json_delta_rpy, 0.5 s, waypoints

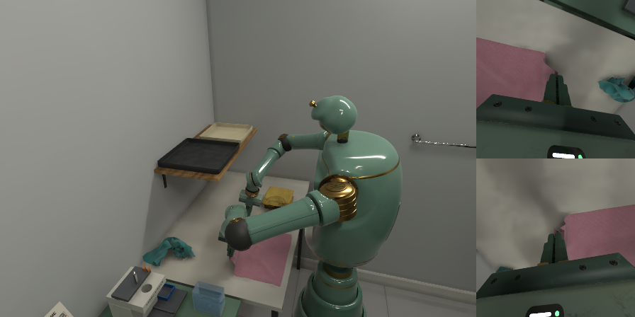R 449 -140 103, 17 0 -99, -99 -3 -17, 2. L 444 153 103, 16 0 -99, 99 3 16, 2. Base. Camera 93 1049 1010, 29 -85 -43, -95 -30 -3

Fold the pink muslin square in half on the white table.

{"right": {"position": {"x": -29.6, "y": -0.1, "z": 27.6}, "rotation": {"roll": -0.3, "pitch": -2.1, "yaw": 0.0}, "grip": 0.05}, "left": {"position": {"x": -31.2, "y": 0.3, "z": 26.4}, "rotation": {"roll": -0.1, "pitch": -2.0, "yaw": 0.0}, "grip": 0.03}, "base": {"forward": 0.1, "left": 0.0, "turn_left": 0.0}}
